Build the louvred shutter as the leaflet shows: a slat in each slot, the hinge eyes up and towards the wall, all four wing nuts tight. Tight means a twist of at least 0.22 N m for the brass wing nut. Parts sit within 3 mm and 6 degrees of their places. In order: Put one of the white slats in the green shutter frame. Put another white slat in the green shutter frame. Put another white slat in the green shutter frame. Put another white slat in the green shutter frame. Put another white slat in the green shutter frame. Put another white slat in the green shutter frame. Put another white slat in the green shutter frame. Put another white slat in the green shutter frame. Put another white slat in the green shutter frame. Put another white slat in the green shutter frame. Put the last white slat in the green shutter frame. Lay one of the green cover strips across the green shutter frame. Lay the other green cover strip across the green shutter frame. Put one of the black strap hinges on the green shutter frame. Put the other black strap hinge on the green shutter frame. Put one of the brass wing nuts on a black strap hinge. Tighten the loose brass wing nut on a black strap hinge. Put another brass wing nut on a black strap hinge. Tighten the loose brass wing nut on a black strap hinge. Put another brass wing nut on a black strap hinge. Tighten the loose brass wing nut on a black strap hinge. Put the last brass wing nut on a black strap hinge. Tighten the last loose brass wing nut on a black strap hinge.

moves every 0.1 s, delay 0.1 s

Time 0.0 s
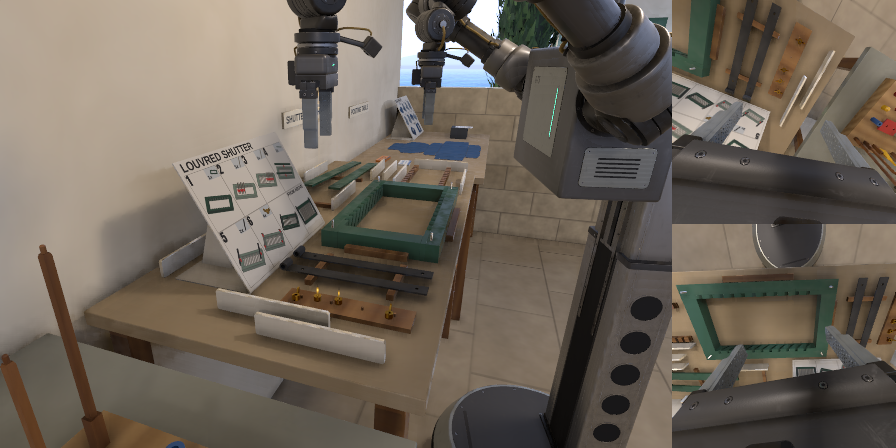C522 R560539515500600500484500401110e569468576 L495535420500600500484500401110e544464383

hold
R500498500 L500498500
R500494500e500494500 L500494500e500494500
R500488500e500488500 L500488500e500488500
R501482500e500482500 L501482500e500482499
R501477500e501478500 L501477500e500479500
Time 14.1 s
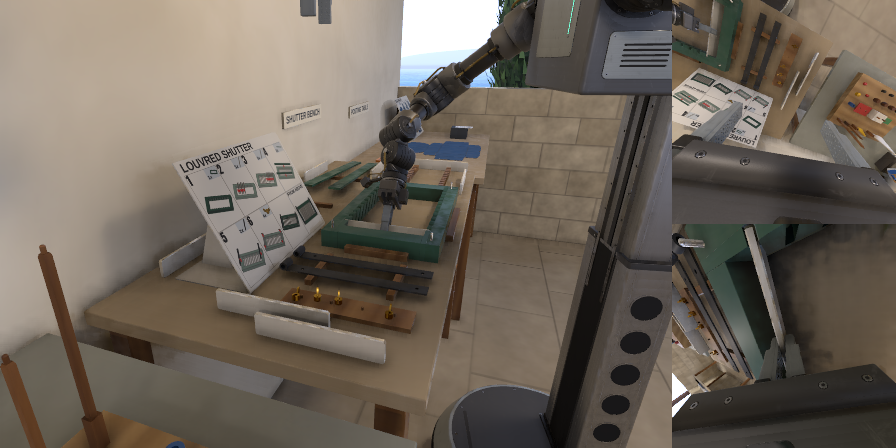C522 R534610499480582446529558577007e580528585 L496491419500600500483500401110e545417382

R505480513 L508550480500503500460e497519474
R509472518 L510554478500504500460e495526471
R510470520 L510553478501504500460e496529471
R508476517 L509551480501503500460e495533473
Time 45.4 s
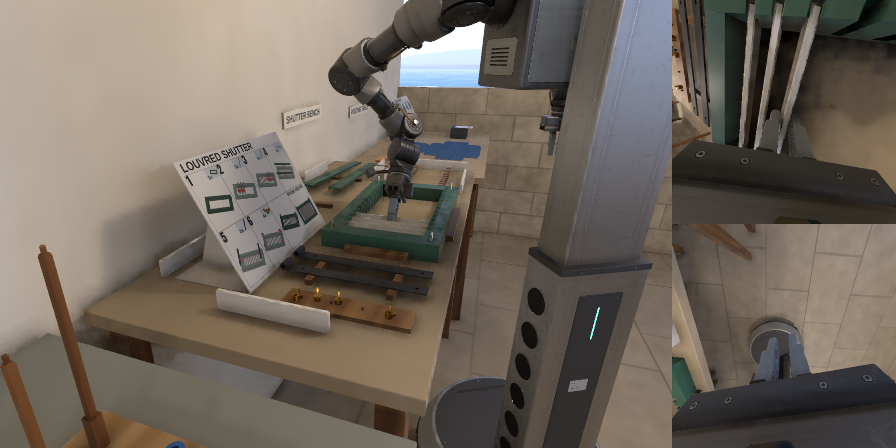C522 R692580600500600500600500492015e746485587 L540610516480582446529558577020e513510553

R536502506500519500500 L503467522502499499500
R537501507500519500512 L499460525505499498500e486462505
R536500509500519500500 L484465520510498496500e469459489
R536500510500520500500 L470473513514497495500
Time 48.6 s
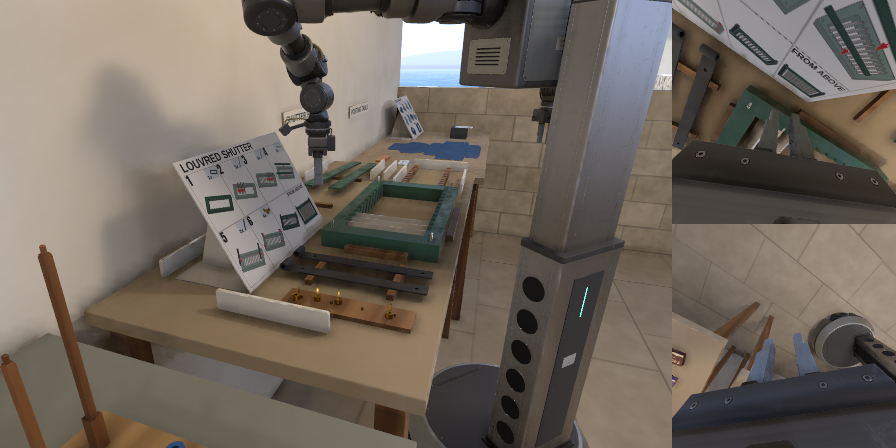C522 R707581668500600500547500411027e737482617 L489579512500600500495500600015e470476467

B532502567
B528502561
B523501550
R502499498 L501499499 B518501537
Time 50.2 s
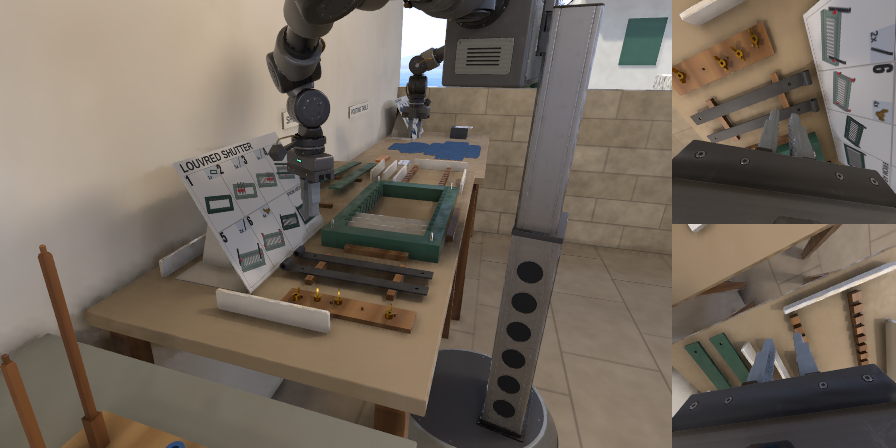C522 R583581702500600500588500452027e636482677 L490579451500600500440500580015e498476404

B508501549
R501500501 L500500500 B506501537
R502500501 L500500501 B503501522
R503500501
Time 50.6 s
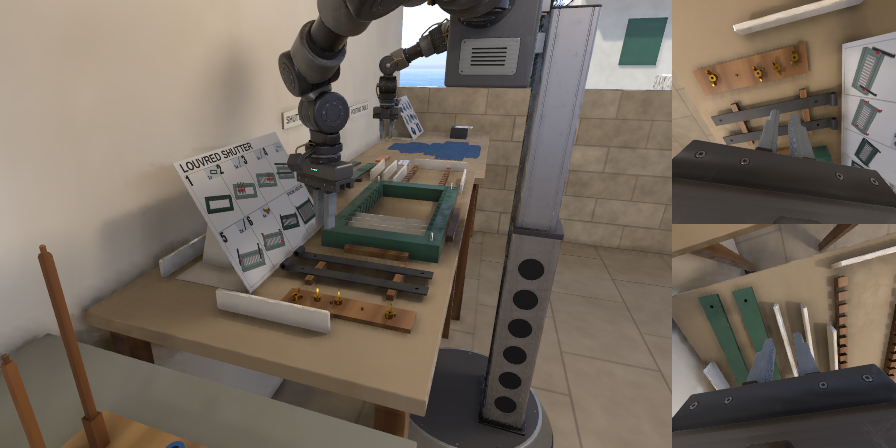C522 R555581697500600500594500465027e608482680 L497580436500600500430500571015e514476389

R504500501 L501499502
hold
hold
hold
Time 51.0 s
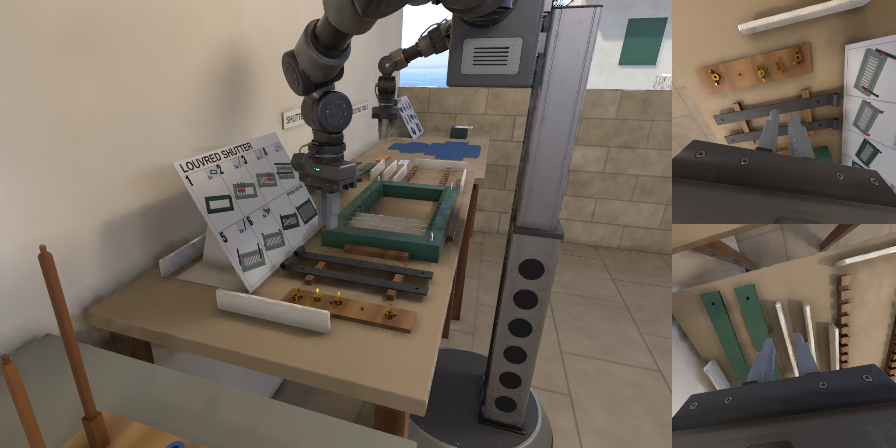C522 R556581697500600500594500466027e606482680 L498579436500600500429500571015e515476388

hold
hold
hold
hold
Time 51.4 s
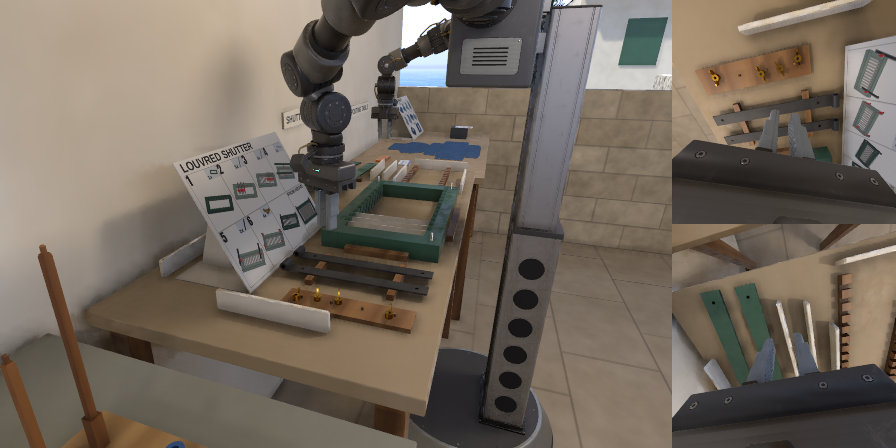C522 R555581697500600500594500466027e606482680 L498580436500600500429500571015e515476388

hold
hold
R496507491 B500500500
R493516482
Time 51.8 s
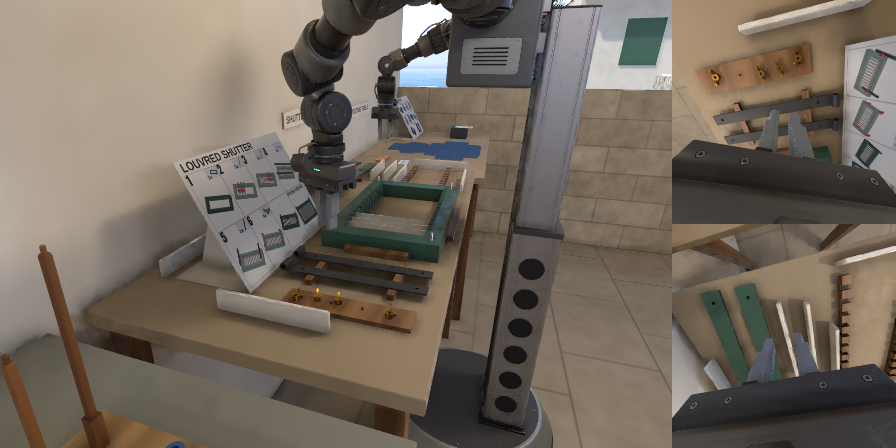C522 R555581697500600500594500465027e606482680 L498580436500600500429500571015e515476388

R486527472500499500500
R481533467
R482537467500499500500
R487539471
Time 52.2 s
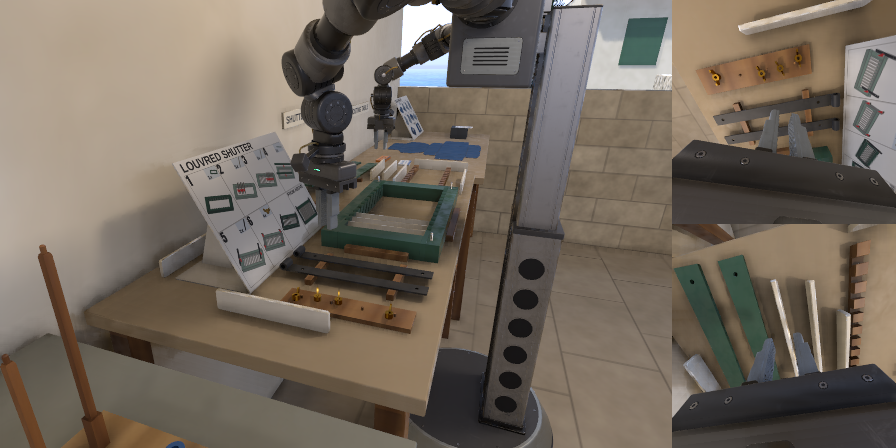C522 R549592686500600500594500466027e600487678 L498579436500600500429500571015e515476388

R493539482
R498537492
R500528498
R501519499
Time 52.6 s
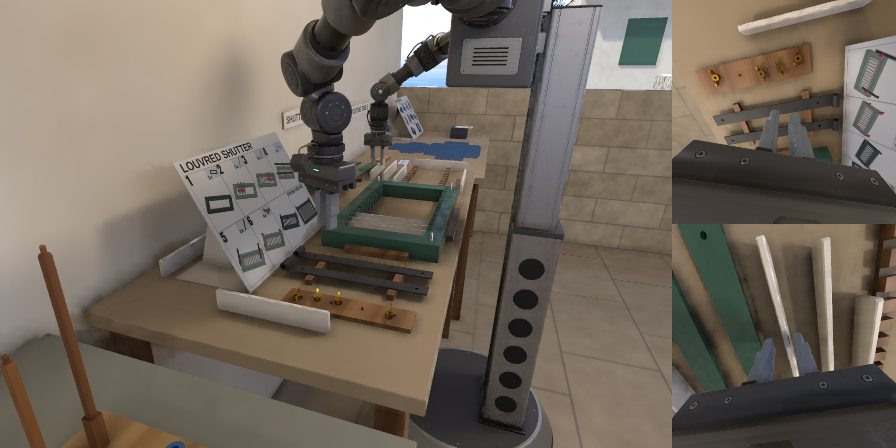C522 R547608679500600500594500467027e593497675 L498580436500600500429500571015e515476388

R501509500
hold
hold
R500499500500500500473
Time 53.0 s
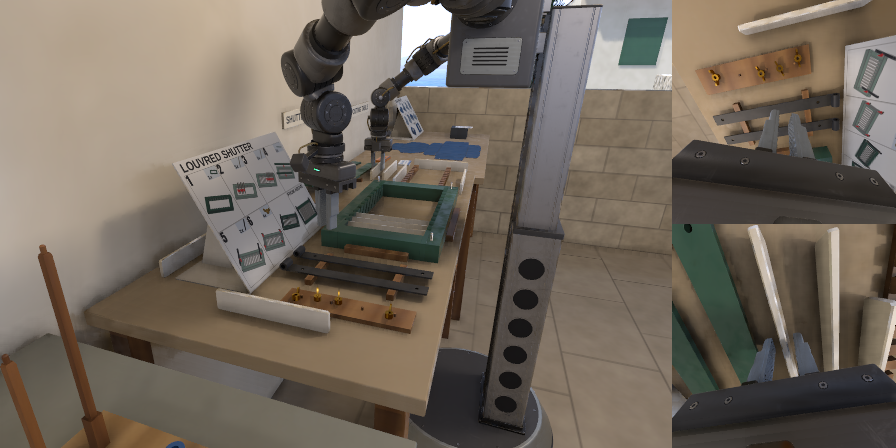C522 R547611679500600500594500467027e592500673 L498580436500600500429500571015e515476388

hold
R500500500
hold
hold
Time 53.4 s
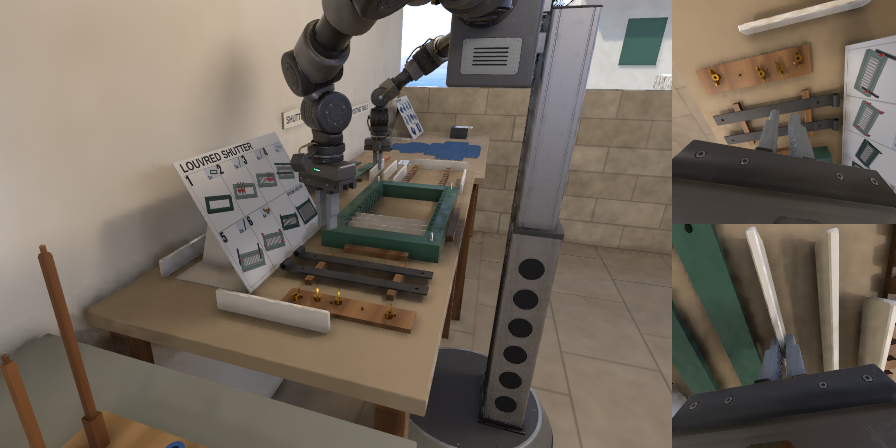C522 R547611679500600500594500467007e592500673 L498579436500600500429500571015e515476388

hold
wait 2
R500486500
R500473498500499500500e507479508
R499464486501494502500e513475510
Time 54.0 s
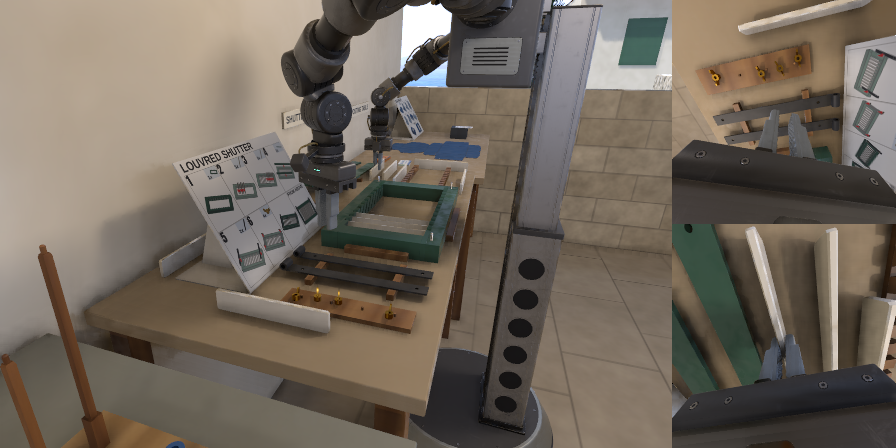C522 R547610679500600500594500467007e593499674 L498580436500600500429500571015e515476388

R499465470501489503500
R499473455501486505500
R499483446501483507500
R500489440500482507500
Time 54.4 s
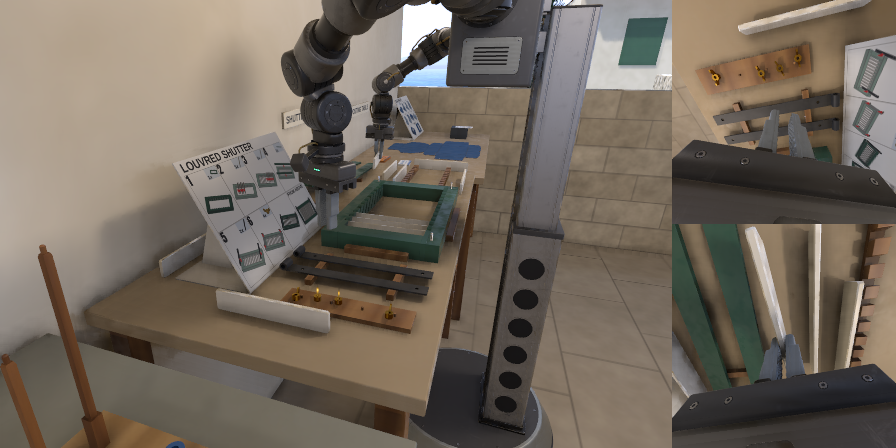C522 R547596669495600502598505479007e598491677 L498580436500600500429500571015e515476388

R500490440500482507500
R498490440500481507500
R497491440499481508500e490505497
R498492442498482508500e487506495
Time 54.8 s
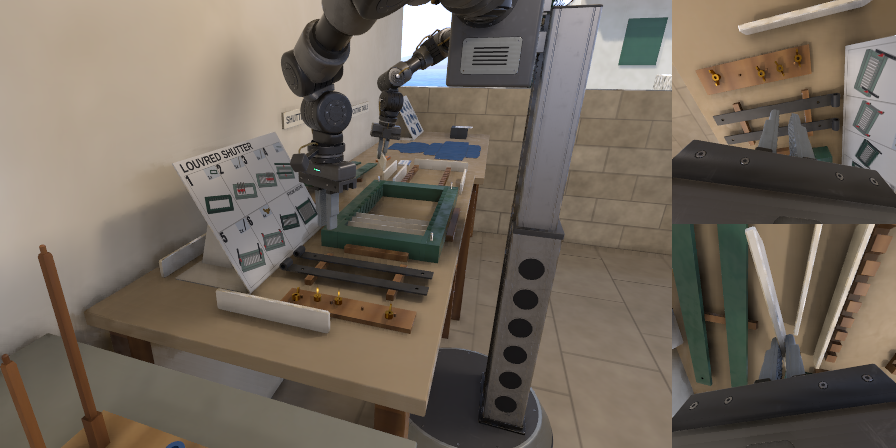C522 R547592645485599500599515505007e599492677 L498579436500600500429500571015e515476388

R499493443498481507500
R499493443498481507500
R499494441498481507500
R499494439497482507500
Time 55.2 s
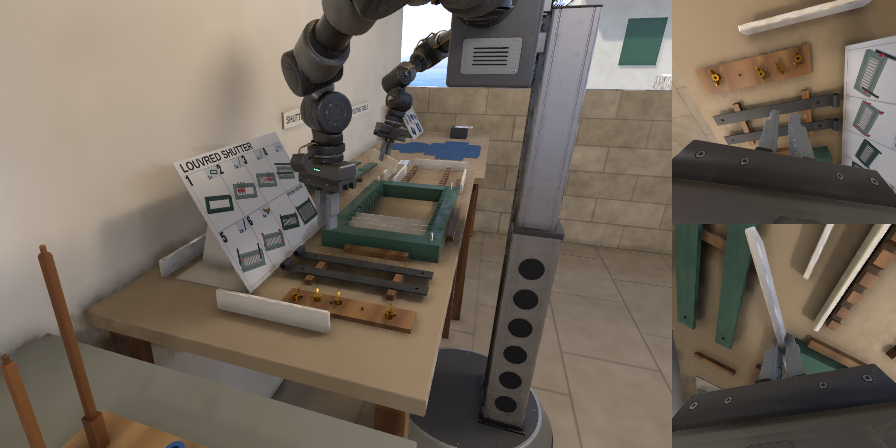C522 R546589621476597493592525530007e593496675 L498579436500600500429500571015e515476388

R499494437497482507500e471519484
R500496436497482507500e469521482
R502498437496481507500e473524478
R504500437496481507500e476527478
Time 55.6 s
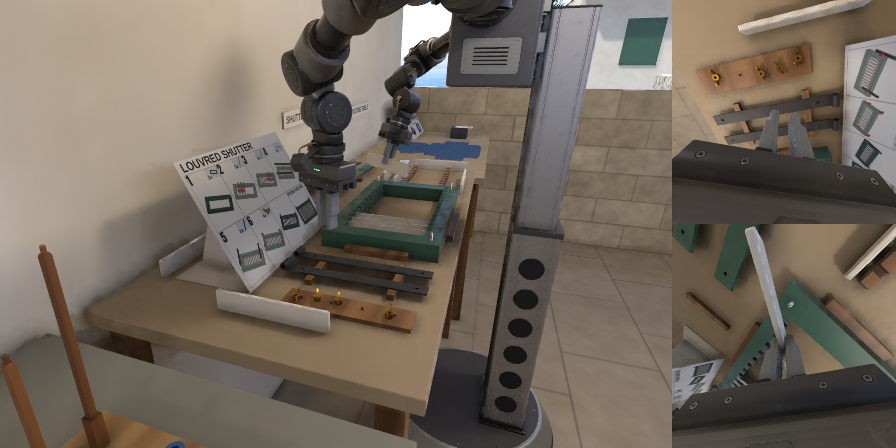C522 R546587596469594482579535551007e582503668 L498579436500600500429500571015e515476388

R504500439495481507500e480528475
R503501439495481506500e481530472
R502501438495481505500e481530470
R501501437494482505500e482528468
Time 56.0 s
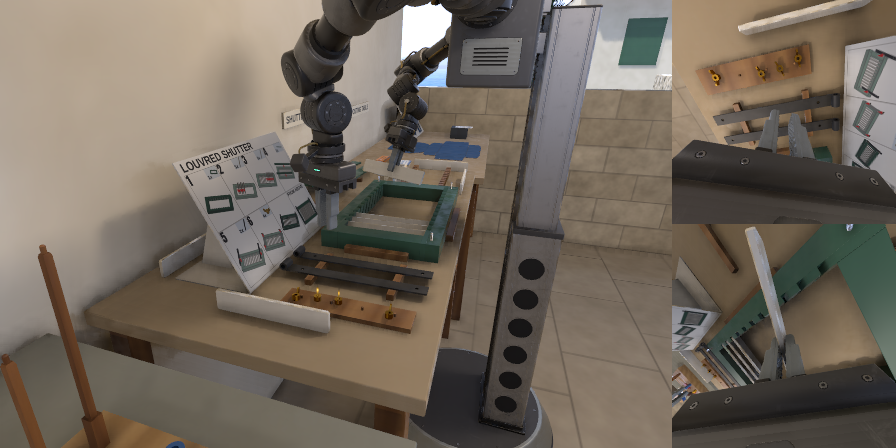C522 R547587571468589468559545567007e573515658 L498580436500600500429500571015e515476388

R501502439494482505500e484526468
R501504443494483505500e487525468
R500507448495486504500
R498514460496490503500
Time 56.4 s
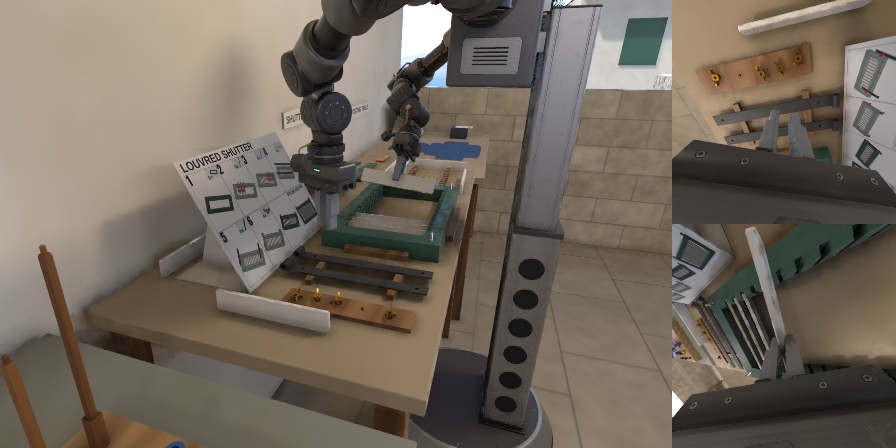C522 R548588547472584454538554576007e565526645 L498580436500600500429500571015e515476388

R497520470498494502500
R497518482
R498513490
R499507497
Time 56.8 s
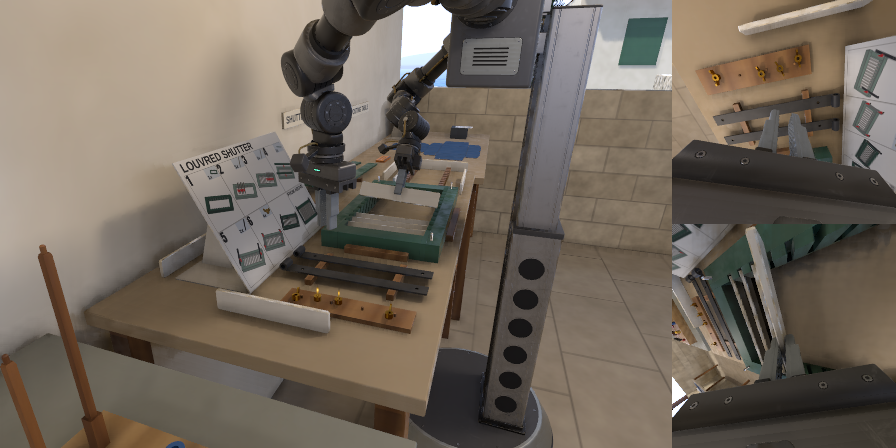C522 R547595533475582449528557577007e565534635 L498580436500600500429500571015e515476388

hold
hold
hold
R498504498
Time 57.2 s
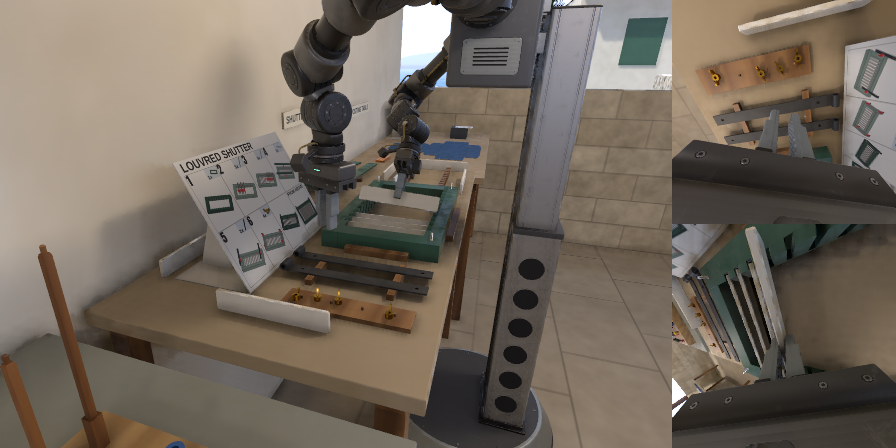C522 R547597532474582449529557577007e566535634 L498580436500600500429500571015e515476388

R497507496
R498508495499500499500
R500507495499499499500
R500508495499498498500
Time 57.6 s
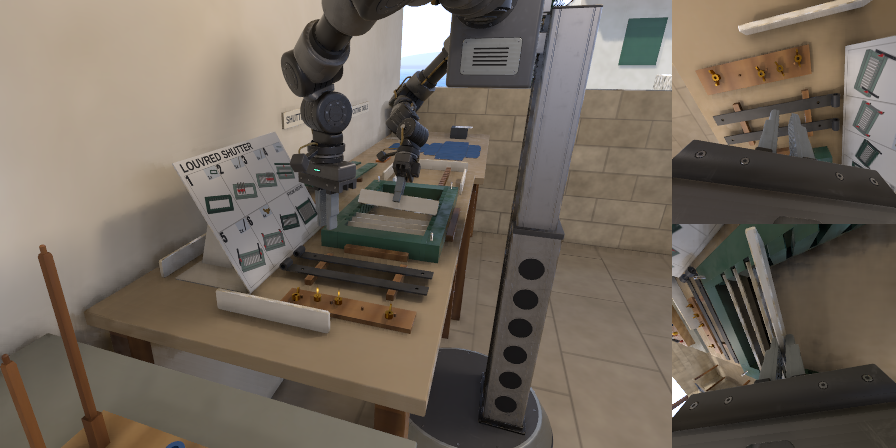C522 R546599531475582448529557577007e566537633 L498580436500600500429500571015e515476388

R499509496499497497500
R498508496499498497500
R498506496499499498500
R499503498
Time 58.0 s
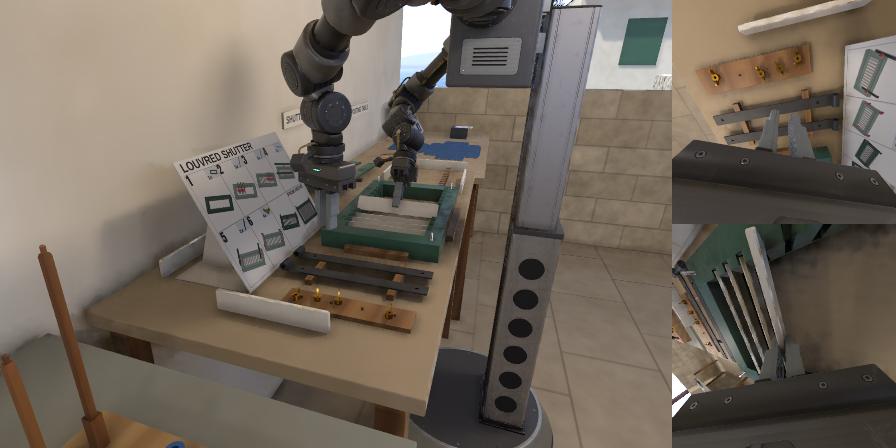C522 R545603529480582446529557577007e565537631 L498580436500600500429500571015e515476388

hold
hold
R498508496
R496515491
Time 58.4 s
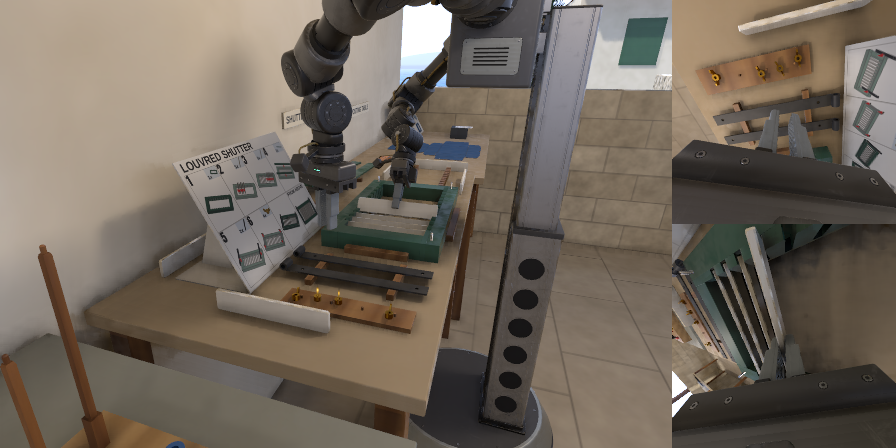C522 R545603529480582446529558577007e565537631 L498580436500600500429500571015e515476388

R496518488
R497516489
R498510494
hold
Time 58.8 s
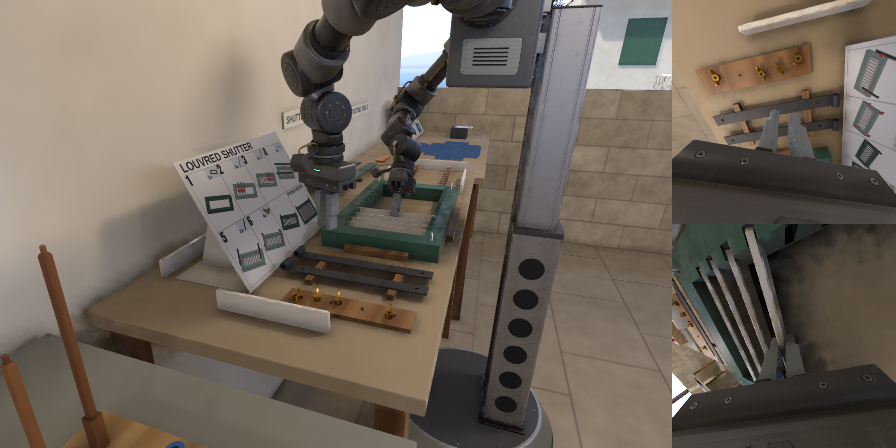C522 R543610524480582446529558577007e566541626 L498580436500600500429500571015e515476388

hold
hold
R500500500
R500500500501500500514 L497500498500503500500
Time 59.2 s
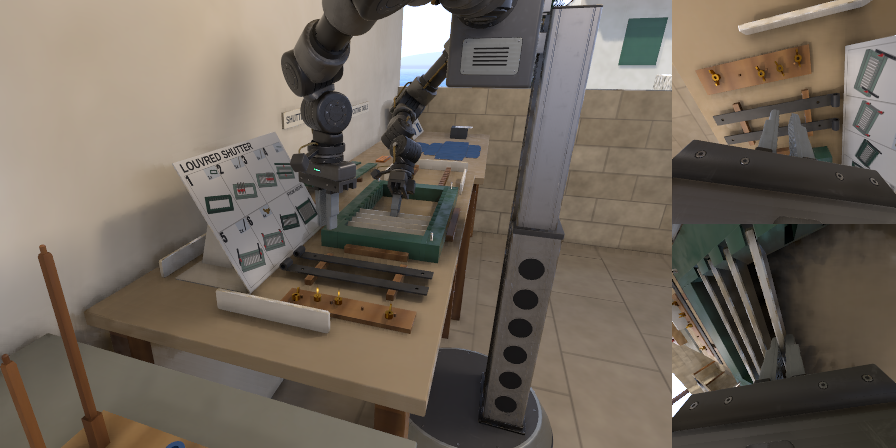C522 R543611524480582446529558576007e566541625 L498580436500600500429500571015e515476388

R500500500500500500508 L491500496500507500500
R502495503500500500500 L484501492500512500500
R504486510 L479501489500516500500
R506476516 L476501488500518500512
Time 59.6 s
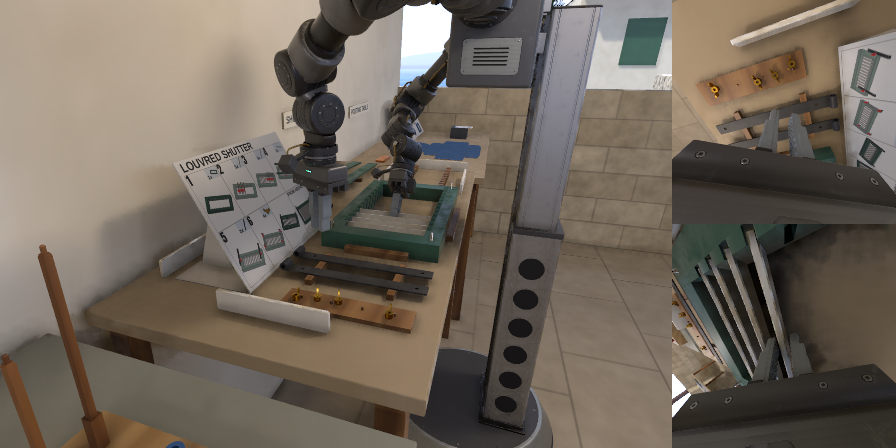C522 R544609525480582446529557577015e566541626 L493580433500600500438500579015e515476388

R508470519e495482522 L476500489500519500500
R507472518 L476499490500519500500
R505479513 L476500490500519500500
R503488507 L476500489500518500500
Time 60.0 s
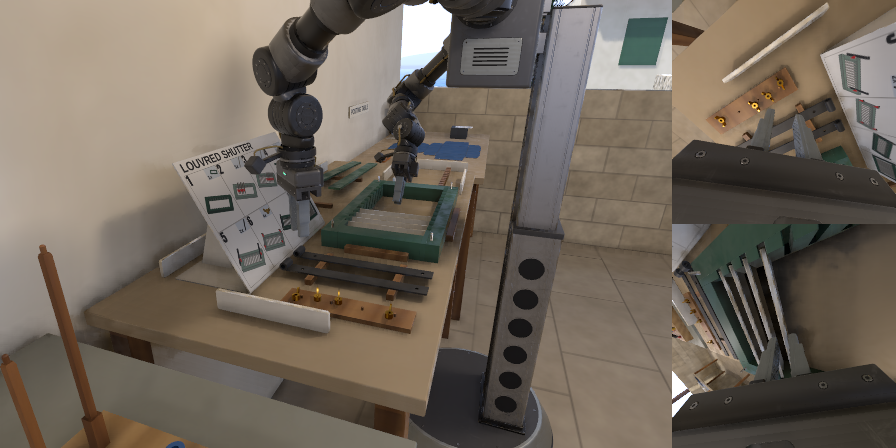C522 R547598532480582446529557577015e565535634 L484580429500600500461500592027e514476389

L476500489500518501500
L475500489500519501500
L475500489500519500500
L475500489500519500500
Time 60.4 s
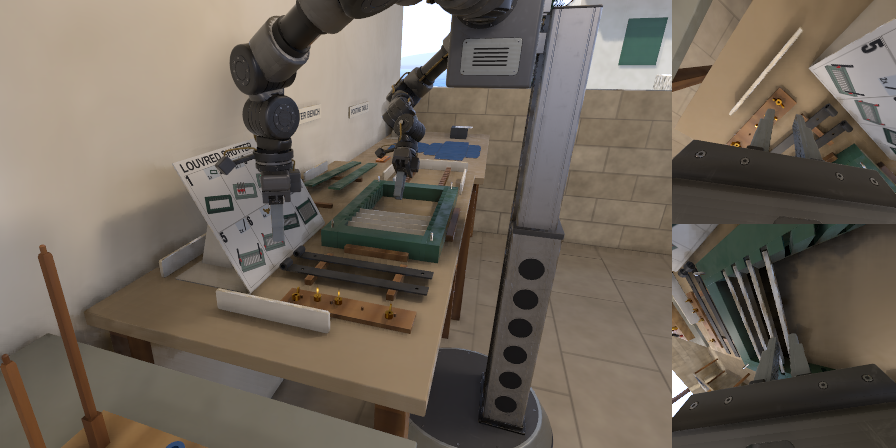C522 R547596533480582446529557577015e564533635 L474580424500600500486500599027e512476391

L476500489500518500500e489496509
L476500488500519500500
L477499488500519501500
L479500489499518501500
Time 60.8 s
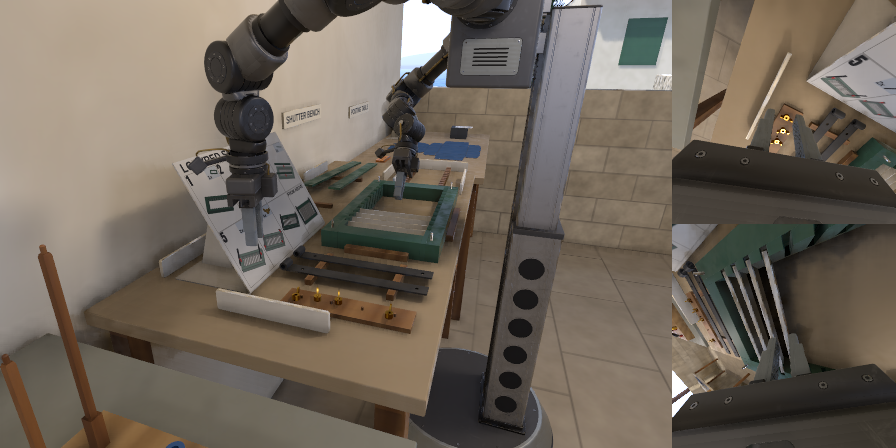C522 R547596533480582446529557577015e564533635 L464580420501600500513500599027e507475394

L480501490499516501500
L483501493500512500500e494504508
L489501495500508500500e496507504
L494501497500505500500e497503503
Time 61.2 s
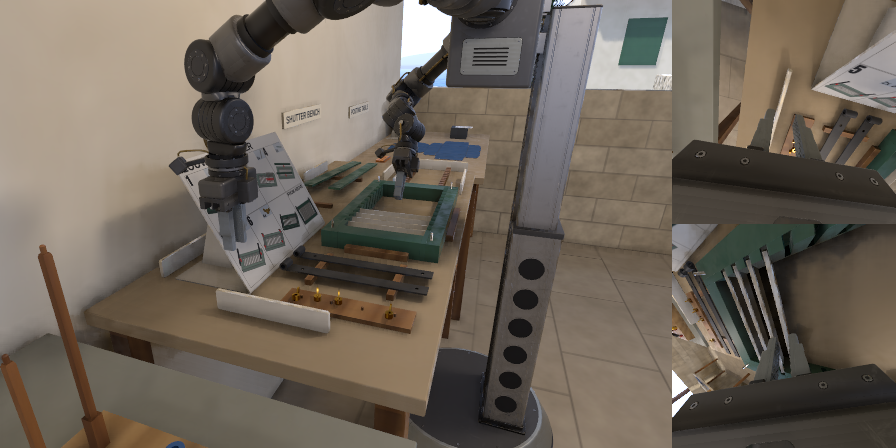C522 R547596533480582446529557577015e564533635 L456580416500600500532500595027e504475398

hold
hold
hold
hold
hold
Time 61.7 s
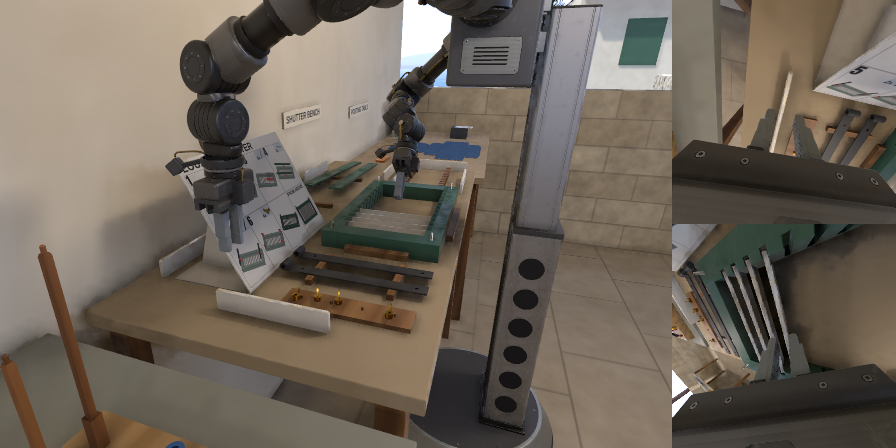C522 R547596533480582446529557577015e564533635 L455581415500600500535500594027e503476399

L503508500
L505518499
L509532497
L510541496
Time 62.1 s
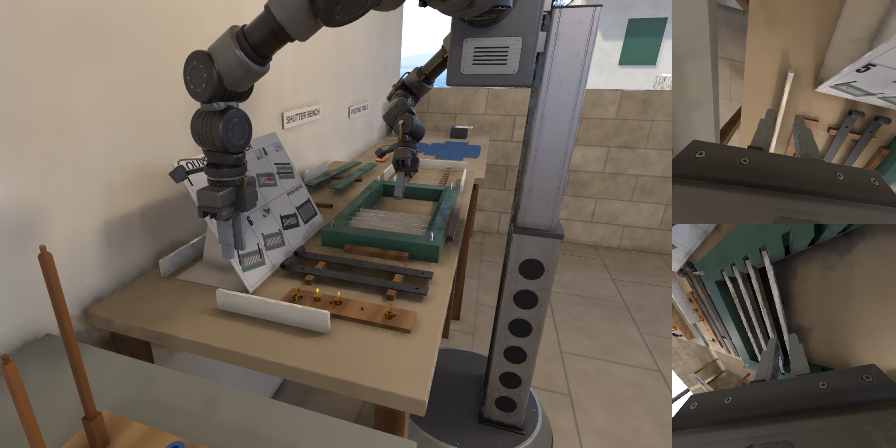C522 R547596533480582446529557577015e564533635 L457585415500600500535500594027e503478399

L509543496
L505539497
L503536498
L501532499
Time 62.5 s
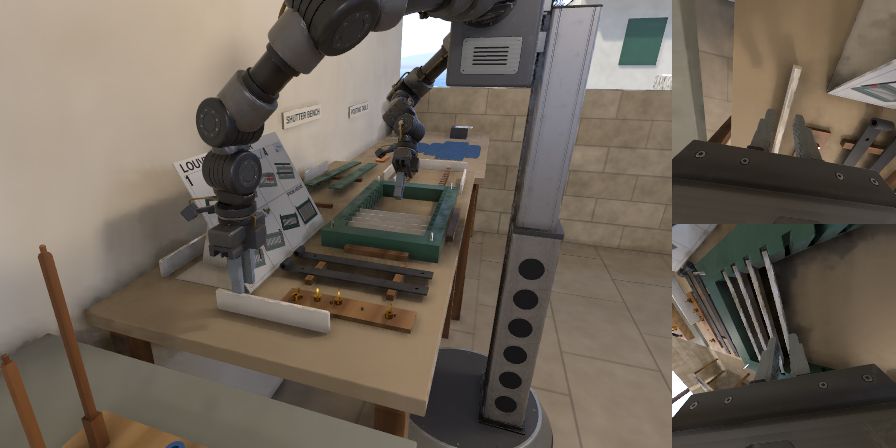C522 R547596533480582446529557577015e564533635 L460602414500600500535500594027e501486402

L501523500
L501515501
L501507501
hold
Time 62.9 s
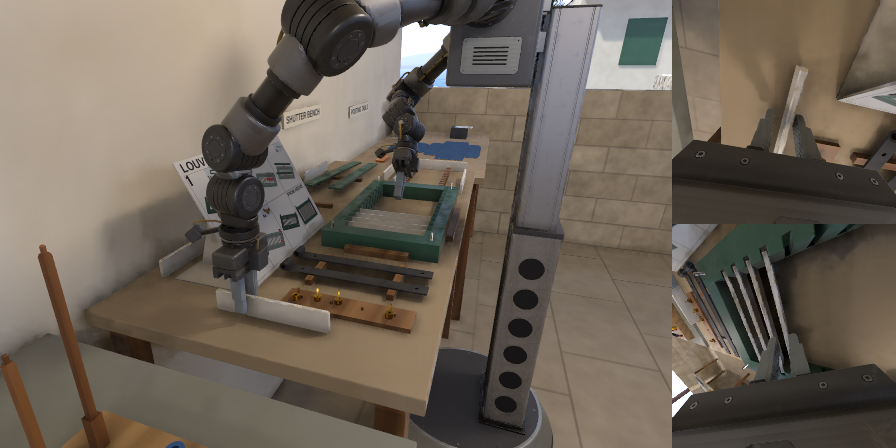C522 R547596533480582446529557577015e564533635 L460611414500600500535500594027e499493406

hold
L500499500500500500473
hold
hold
L500500500
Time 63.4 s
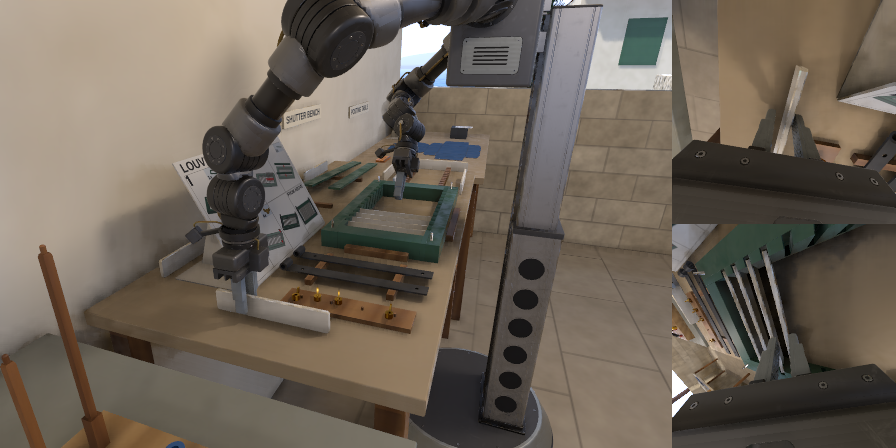C522 R547596533480582446529557577015e564533635 L460611414500600500535500594017e499493406

hold
hold
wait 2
R503497514502500499500 L501487500
R507494529504499498500 L503474502
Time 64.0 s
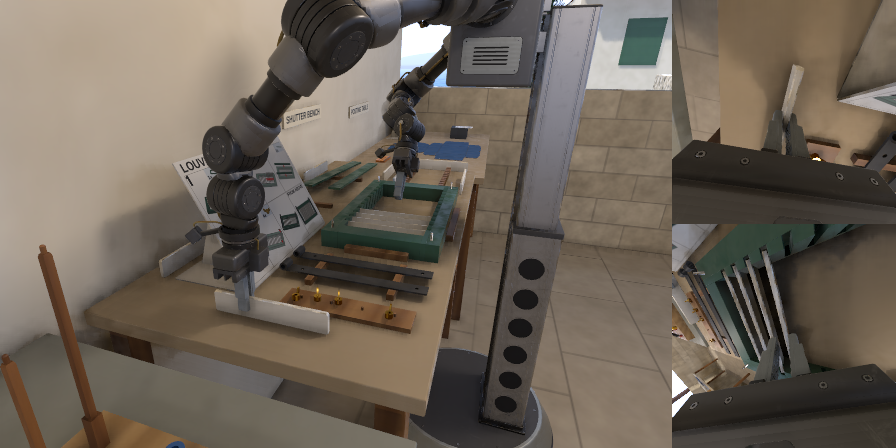C522 R547596533480582446529557577015e564533635 L460611414500600500535500594006e499493406

R513492544507498498500 L511466513498498501500
R517492554509498497500 L520466527496496501500
R518492559510498497500e506468534 L527476538494495502500e501485496
R517492559510498496500e507467533 L529488544493494502500
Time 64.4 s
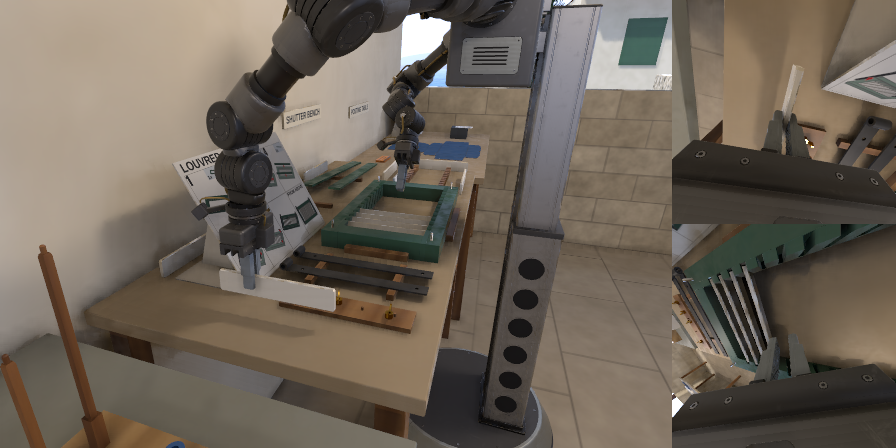C522 R551594549483587453529550582015e566525645 L464600418499600497533503594006e503485400

R516491557509498496500e510467530 L530495547492494502500
R515490556510498496500 L531496548492494502500
R516489557510497496500 L532495547493494502500
R518490558510497496500 L533495545493494502500
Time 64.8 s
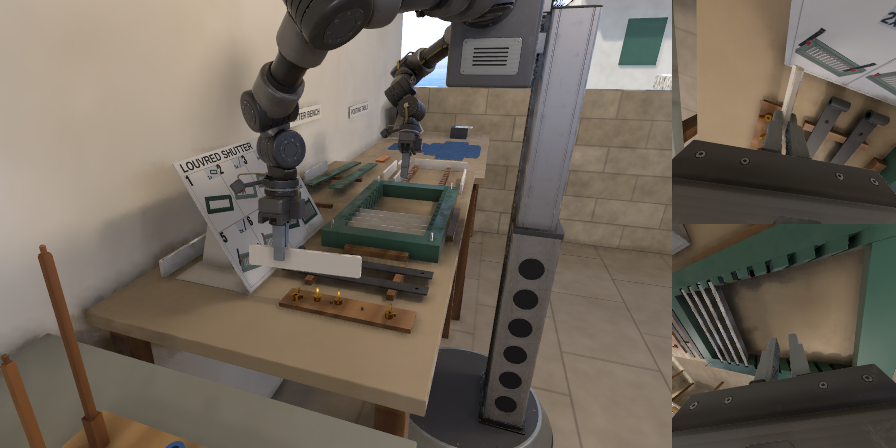C522 R558590572488593465529537588015e570512658 L476596437496599487524514596006e498485406

R520491559510498497500 L534495545492493502500e470510551
R520492559510498497500 L535495546492493502500
R520491558510498497500 L534494546492493502500
R519490557510498497500e532471520 L534494545492494501500e474506582
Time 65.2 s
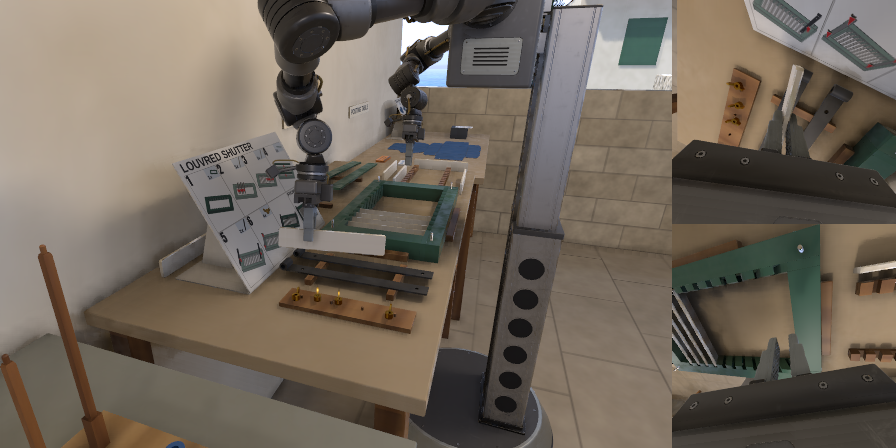C522 R565586595493597477527524593015e582500670 L489594455494597476515524596006e487489424

R518489557510497497500 L533494543492494501500e477496593
R517489558510497497500 L532494541491493501500e485493597
R515491555509498497500 L534495542491493501500e496497595
R512492549508499497500 L536495543492493501500e506497593
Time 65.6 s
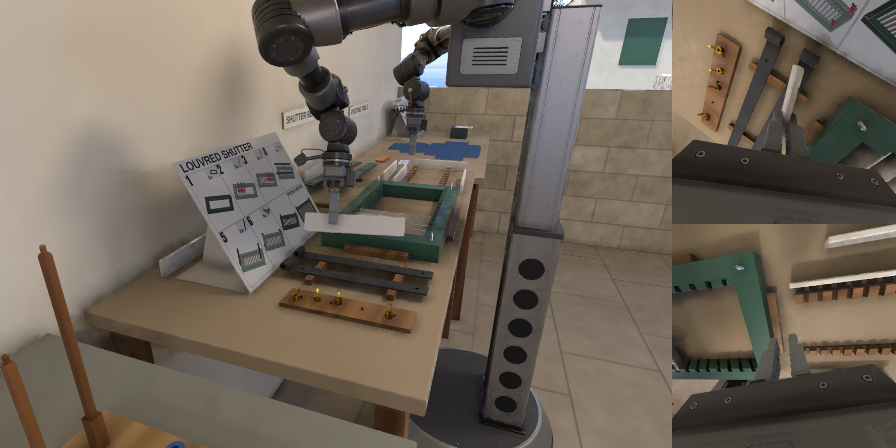C522 R572581619497599490524510597015e596489677 L502592473495594466507535594006e478490459

R508493537507499498500 L535495544492493500500e514498586
R505495524505499499500 L533495546492493500500e521496581
R502497511 L533496546492493500500e526499573
L533496545492494500500e530499566
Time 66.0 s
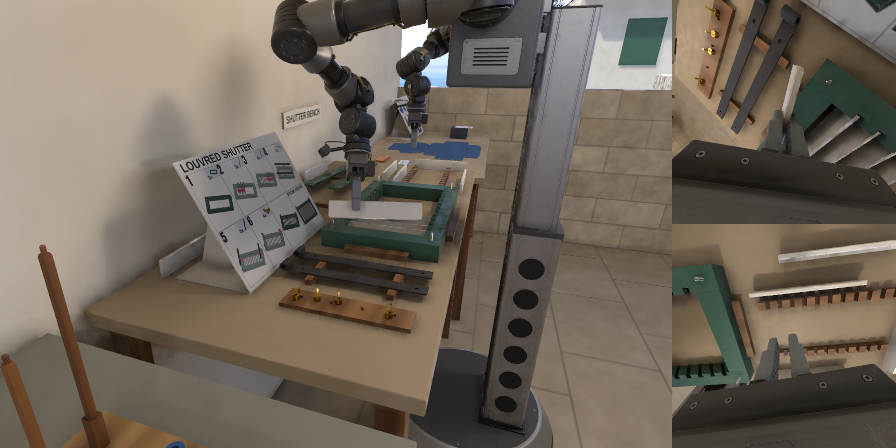C522 R576579634500600499523501597015e607484680 L516590491498589455497545589006e482489495

L534498543493494500500e533499560
L532498540493494500500
L525498532495495500500
L516498521497497500500
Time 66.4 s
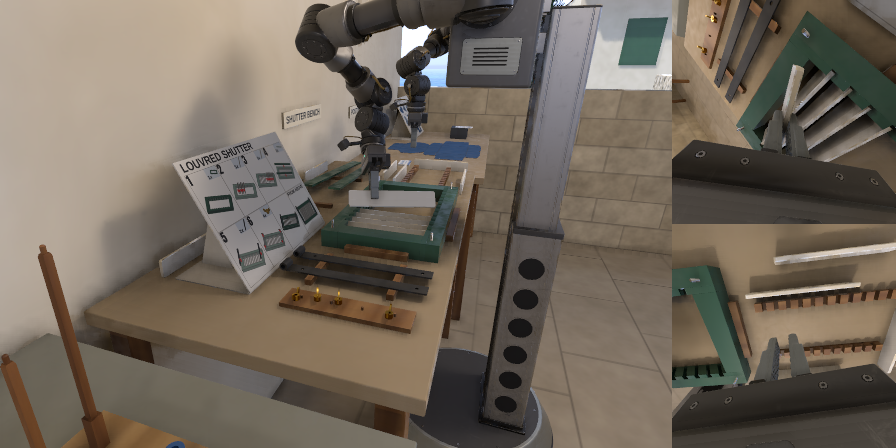C522 R576578635500600500523500597015e607483680 L529589509501584445490555583006e495489519

R500499499 L507498509
hold
L500500499
hold
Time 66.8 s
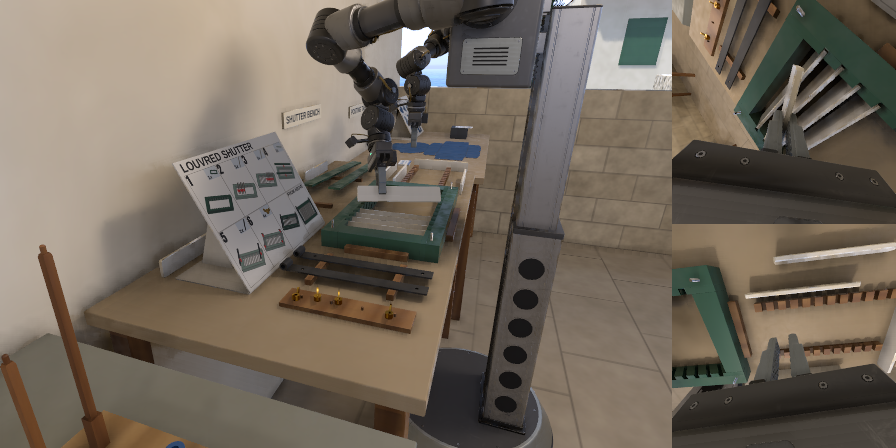C522 R576578635500600500523500597015e607483680 L533588514503582443488557581006e499490524

hold
L500500500499500500500 B500500496
B500500486
B500500471
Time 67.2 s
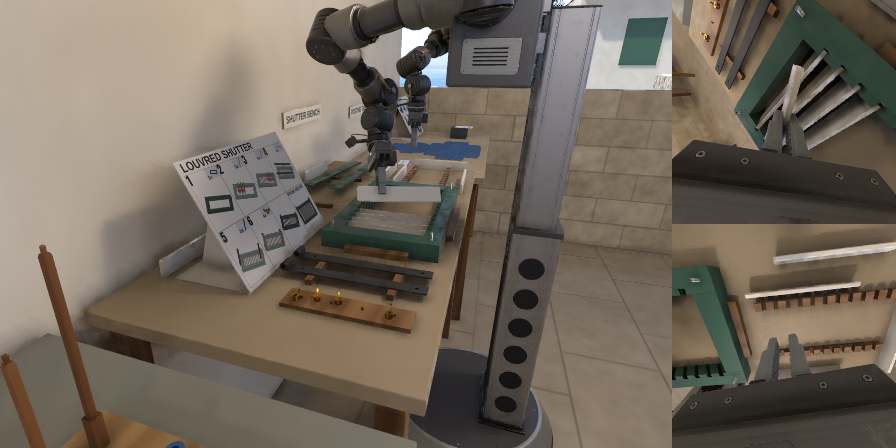C522 R576578636500600500523500597015e608483680 L533588514503582443488557581006e499490525

B500500457
R502501501 L502499502 B500500445
R503501501 B499500437
B499500431
